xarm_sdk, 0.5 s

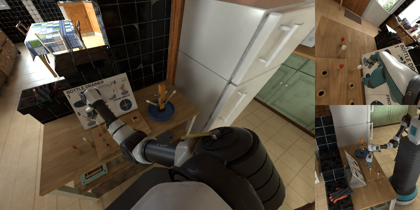R 609 -74 185, 1 -6 -100, 70 71 -4, 37, tips 15 21 124, 23 73 125, 6 73 125, -10 40 66, -22 39 59. Base. Head -42 48. Camera 51 -54 778, 50 -44 -75, -67 -75 0
arm.set_servo_cartesian([608.9, -73.5, 185.0, -177.7, 2.8, 135.6])
arm.set_gripper_position(325)
arm.move_thumb(14.9, 20.9, 124.4)
arm.move_index(23.5, 72.5, 125.1)
arm.move_middle(5.9, 72.7, 125.2)
arm.move_ring(-10.0, 39.9, 65.6)
arm.move_little(-21.6, 39.0, 59.0)
base.move(0.0, 0.0, 0.0)
head.move(-41.7, 48.3)

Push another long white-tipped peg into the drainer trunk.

arm.set_servo_cartesian([616.1, -48.5, 166.9, -180.1, 0.2, 138.3])
arm.set_gripper_position(328)
arm.move_thumb(15.0, 20.9, 124.4)
arm.move_index(23.7, 72.7, 125.3)
arm.move_middle(5.9, 73.4, 124.9)
arm.move_ring(-10.0, 39.9, 65.4)
arm.move_little(-21.5, 39.1, 58.6)
base.move(0.0, 0.2, 0.0)
